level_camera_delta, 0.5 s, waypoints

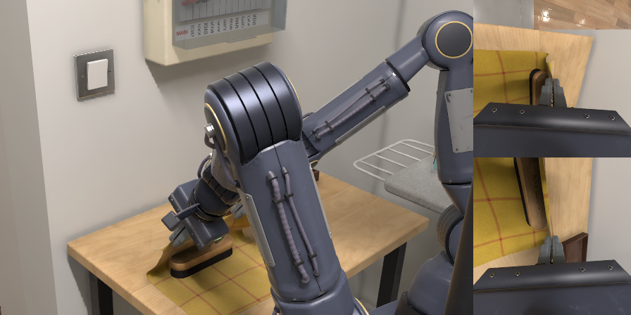R 28 627 1108, -42 80 43, -55 -60 58, 2. L -85 627 997, -41 80 43, -55 -60 58, 2. Base. Camera 722, 2 42 91, 100 -4 0

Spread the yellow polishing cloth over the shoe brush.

R515525485512500510501 L514526485512500511498 B500500500
